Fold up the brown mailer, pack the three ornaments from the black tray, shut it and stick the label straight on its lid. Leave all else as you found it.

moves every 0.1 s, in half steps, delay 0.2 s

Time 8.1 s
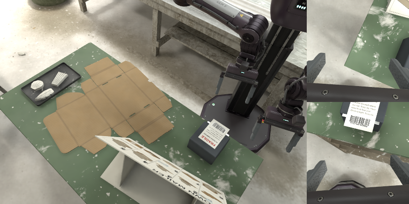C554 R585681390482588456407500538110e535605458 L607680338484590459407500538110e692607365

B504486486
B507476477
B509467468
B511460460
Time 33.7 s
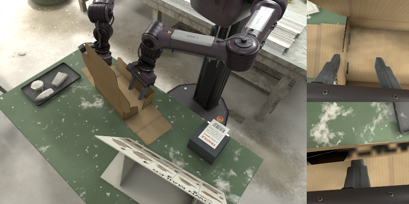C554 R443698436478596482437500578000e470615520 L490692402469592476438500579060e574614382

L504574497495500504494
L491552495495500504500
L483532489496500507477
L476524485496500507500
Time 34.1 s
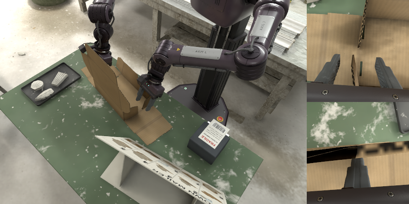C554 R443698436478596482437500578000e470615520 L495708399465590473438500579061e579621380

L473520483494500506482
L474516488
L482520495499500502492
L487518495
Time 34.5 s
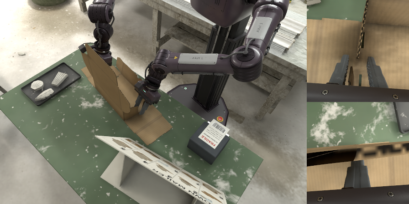C554 R443698436478596482437500578000e470615520 L489713395461587469438500578028e578624382

R501506503 L489518496499500502480
L494514499
hold
hold
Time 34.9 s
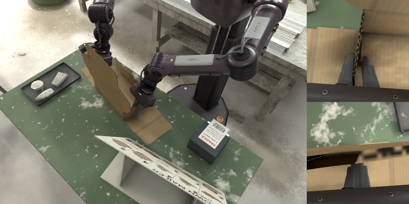C554 R443698436478596482437500578000e470615520 L485715393461587470438499578014e575625383

hold
L502516501
L502520501
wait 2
R511486517
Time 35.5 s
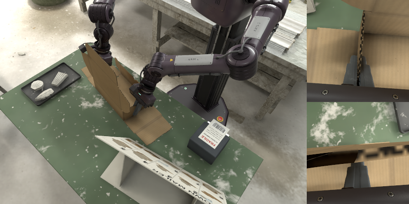C554 R443698436477596482437500578000e470615520 L485715393461587470438500578003e575625383

R523468538499500497500e490482543
R537468557495498497500e489482569
R556484574496498495500
R561494581494498494500
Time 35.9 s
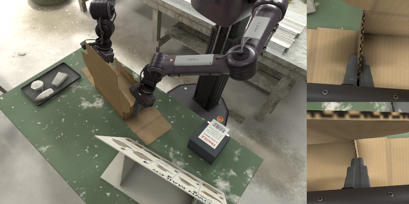C554 R445695440478596481437501578000e469613525 L485715393461587470438500578003e575625383

R561496581494498494500
R561500581495498493500
R559508576495498493500 L502522501
R549538556497498494500
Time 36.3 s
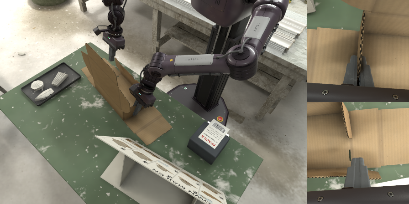C554 R458692457481595476436506577000e470613546 L485715393461587470438500578003e575625383

R535568535500498496500e511516529
R519582515503500495500e503520499
R503576499503500495500
R475550491503500495500
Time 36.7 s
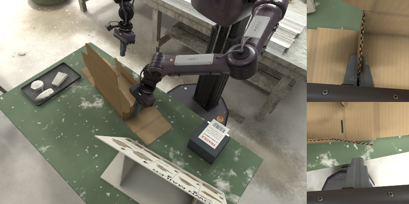C554 R469700470486595474435511575000e473615560 L485715393461587470438500578003e575625383

R448520483504500493500
R437504470
R440500456
R459498441
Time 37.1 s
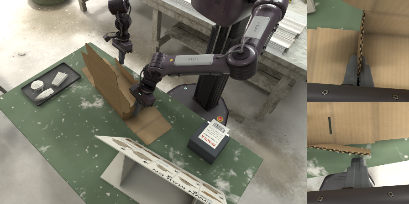C554 R464712469490597476436512576000e473619555 L485715393461587470438500578003e575625383

R479496429
R501494428e493500430
R515492435
R526490448
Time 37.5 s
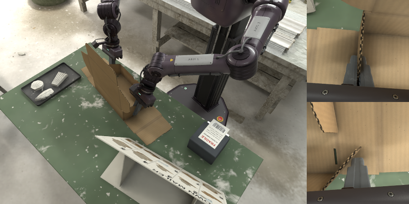C554 R455712457491597477436512576000e470621542 L485715393461587470438500578003e575625383

R538490455
R550490466
R557490479
R545496493
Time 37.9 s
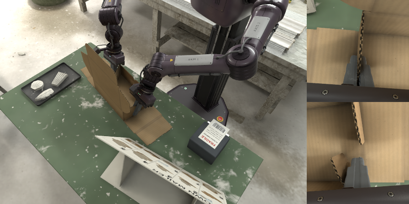C554 R459710445490597477436512576000e470621532 L485715393461587470438500578003e575625383

R527500501
hold
R499500502
R469492506
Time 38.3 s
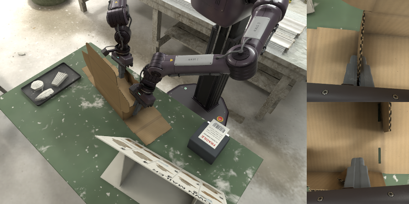C554 R468708442490597476436512576000e470622530 L485715393461587470439499579003e575625383

R442480510502500501500
R458458511501500503500
R489436512500500504500e493466517
R495430527
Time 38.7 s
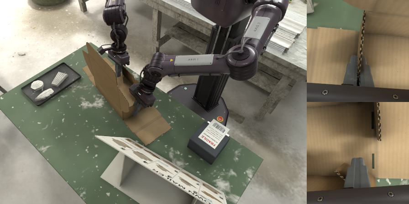C554 R462706443490597477436512576000e470621531 L485715393461587470439499579003e575625383

R481440542499500502500
R468464555
R463486555499500497500
R476498535
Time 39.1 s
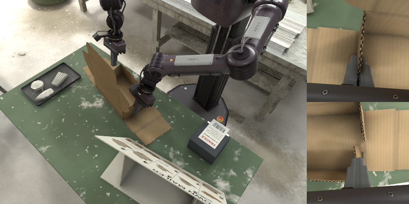C554 R459692450488596476436511576000e469614539 L485715393461587470439499579003e575625383

hold
hold
hold
hold
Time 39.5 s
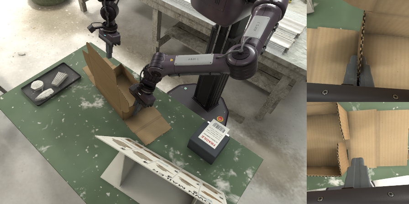C554 R454691458489596476436512576000e470613547 L485715393461587470439499579003e575625383

hold
R467498519498500499500
R435494540496500498500
R421494553496500495500 L504520500503498504500
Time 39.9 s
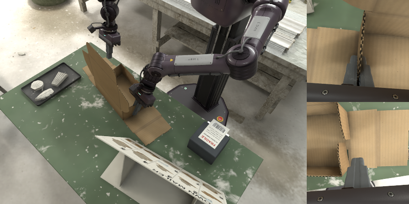C554 R453691458489596476436512576000e470613546 L485715393461587470439499579003e575625383

R417494555496500495500e506486531 L504520500507498508500
R416494554495500497500 L504520500510498510500e519504490
R418498551495500497500 L504518500512498511500
R431526540496498495500 L504518500510498510500
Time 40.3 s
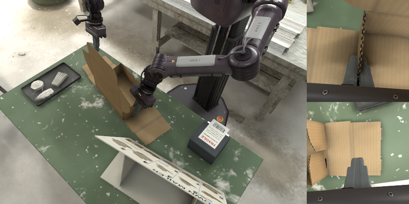C554 R435689470492596472436516575000e471611554 L485715393459587473439495579003e577625382

R444554527498498495500 L504518500509498509500
R468568508500496496500 L504518500505498507500
R492566493499496497500
R502542492500498500500 L504518500501498503500
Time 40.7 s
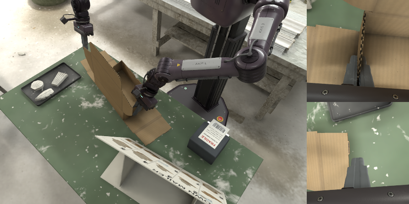C554 R420697478496595470436521574000e471612554 L485715393454586480439486578003e581625380

hold
R503500499
hold
hold
